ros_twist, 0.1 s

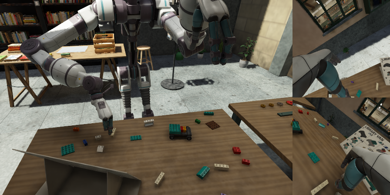R 564 -278 99, 1 -1 -100, 98 19 1, 28, tips 22 24 153, 22 91 155, 9 54 92. L 859 43 573, 0 0 -100, -100 0 0, 119, tips 21 14 152, 30 -130 154, 6 -130 154. Base. Camera 1313 -267 723, -83 23 -52, 27 96 -1

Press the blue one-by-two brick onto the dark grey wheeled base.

right_twist: {linear: {x: -0.034, y: -0.279, z: -0.005}, angular: {x: -0.07, y: 0.01, z: 0.33}}
right_gripper: {position: 0.028}
right_thumb: {thumb_x: 0.000, thumb_y: 0.000, thumb_z: 0.000}
right_index: {index_x: 0.000, index_y: 0.000, index_z: 0.000}
right_middle: {middle_x: 0.000, middle_y: 0.000, middle_z: 0.000}
left_twist: {linear: {x: 0.000, y: 0.000, z: 0.000}, angular: {x: 0.00, y: 0.00, z: 0.00}}
left_gripper: {position: 0.119}
left_thumb: {thumb_x: 0.000, thumb_y: 0.000, thumb_z: 0.000}
left_index: {index_x: 0.000, index_y: 0.000, index_z: 0.000}
left_middle: {middle_x: 0.000, middle_y: 0.000, middle_z: 0.000}
cmd_vel: {linear: {x: 0.000, y: 0.000}, angular: {z: 0.00}}
